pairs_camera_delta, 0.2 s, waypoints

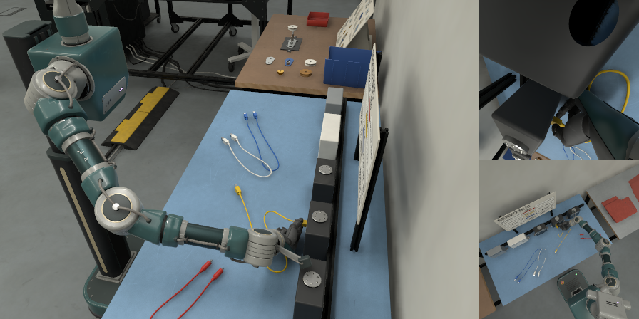R 165 178 1038, 53 -54 65, 5 79 62, 2, tips 15 37 123, 15 64 126, 7 45 63, -11 43 56, -22 41 51. Base. Camera 845, -3 -78 -63

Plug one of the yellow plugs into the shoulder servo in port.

position x=+0 y=+0 z=+1 grip=+8 thumb thumb_x=+0 thumb_y=-9 thumb_z=+0 index index_x=+0 index_y=+5 index_z=-1 middle middle_x=+0 middle_y=-2 middle_z=+3 ring ring_x=+0 ring_y=-1 ring_z=+2 little little_x=+0 little_y=+0 little_z=+2 | base forward=+0 left=+0 turn_left=+0.0
